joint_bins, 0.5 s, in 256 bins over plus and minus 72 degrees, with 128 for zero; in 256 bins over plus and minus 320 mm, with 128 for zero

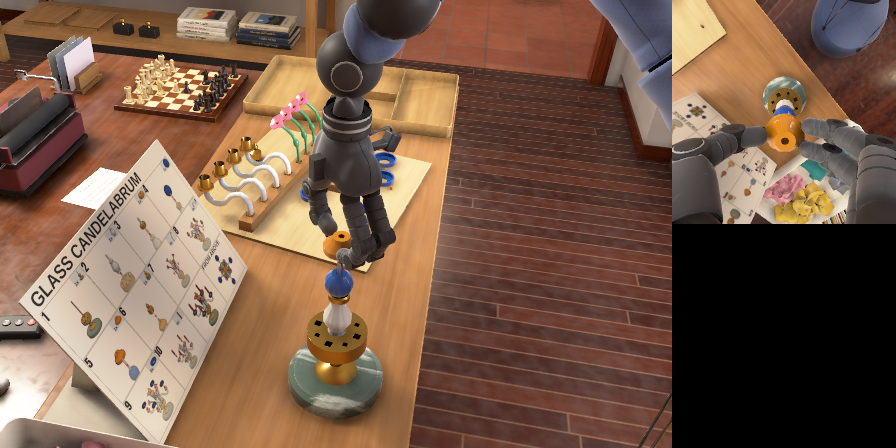R joints -20 132 24 122 -65 31 51, 599 -425 277, 0 0 -100, -9 100 0, 38, tips 0 -31 159, 15 30 161, -15 30 160. Torso joints 579. Base. Camera 961 223 861, -38 -71 -59, -89 46 3

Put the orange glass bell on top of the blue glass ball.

126 128 128 129 129 126 129 40 128 128 128 128 128 128 128 128 128 128 128 128 128
